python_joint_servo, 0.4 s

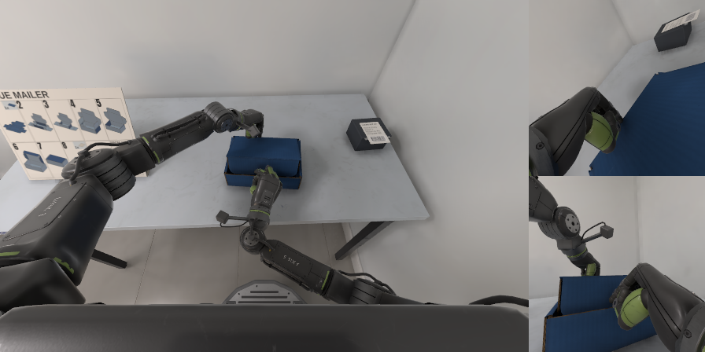R joints 11 4 -61 87 -87 -72 129, 481 18 895, 91 18 -37, 41 -54 73, 0, tips 21 44 80, 19 38 120, 6 43 74, -10 40 66, -22 39 60. L joints 65 21 -77 66 59 -34 16, 644 21 891, 15 -18 -97, -81 54 -22, 0, tips 21 -45 80, 17 -48 124, 6 -43 75, -10 -40 66, -23 -38 60. Torso joints 461. Base. Head 0 55. Camera 93 1 1419, 57 0 -82, 0 -100 0
right.servo_j([0.198, 0.073, -1.072, 1.518, -1.521, -1.255, 2.251])
right.gripper.move(0.000)
right.move_thumb(0.021, 0.044, 0.080)
right.move_index(0.019, 0.038, 0.120)
right.move_middle(0.006, 0.043, 0.074)
right.move_ring(-0.010, 0.040, 0.066)
right.move_little(-0.022, 0.039, 0.060)
left.servo_j([1.139, 0.365, -1.350, 1.160, 1.035, -0.596, 0.277])
left.gripper.move(0.000)
left.move_thumb(0.021, -0.045, 0.080)
left.move_index(0.017, -0.048, 0.124)
left.move_middle(0.006, -0.043, 0.075)
left.move_ring(-0.010, -0.040, 0.066)
left.move_little(-0.023, -0.038, 0.060)
torso.move(0.461)
base.move(0.000, 0.000, 0.000)
head.move(0.000, 0.961)

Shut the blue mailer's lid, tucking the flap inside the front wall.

right.servo_j([0.198, 0.070, -1.073, 1.504, -1.524, -1.256, 2.261])
right.move_index(0.018, 0.041, 0.121)
right.move_middle(0.006, 0.043, 0.075)
right.move_little(-0.023, 0.038, 0.061)
left.servo_j([1.134, 0.362, -1.353, 1.152, 1.037, -0.595, 0.273])
left.move_thumb(0.020, -0.044, 0.081)
left.move_index(0.017, -0.048, 0.125)
left.move_little(-0.022, -0.039, 0.061)
